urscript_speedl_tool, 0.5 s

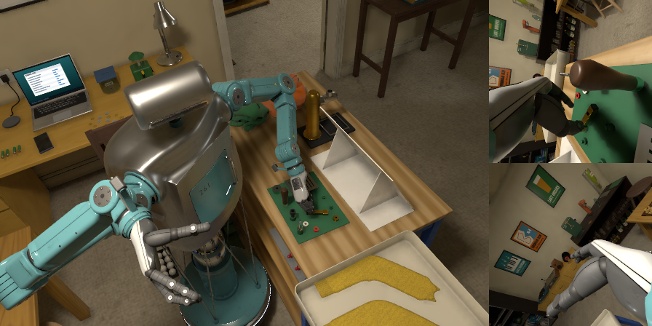R -145 581 318, 99 0 -16, -15 29 -94, 96, tips 15 -12 123, 21 106 124, 4 106 125. L 116 1161 834, 49 87 -4, 8 0 100, 20, tips 15 -22 124, 15 -71 126, 6 -43 74. Base. Camera 1223, -8 73 68, 99 11 0

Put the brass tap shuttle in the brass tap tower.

speedl(in_tool([0.000, 0.000, 0.000, 0.00, 0.00, 0.00]), a=5) # right
rq_move(0) # right
set_thumb([0.000, 0.000, 0.000]) # right
set_index([0.000, 0.000, 0.000]) # right
set_middle([0.000, 0.000, 0.000]) # right
speedl(in_tool([0.000, -0.002, 0.069, 0.01, -0.02, 0.02]), a=5) # left
rq_move(201) # left
set_thumb([0.000, 0.000, 0.000]) # left
set_index([0.000, 0.000, 0.000]) # left
set_middle([0.000, 0.000, 0.000]) # left
set_base([0.000, 0.000, 0.000])
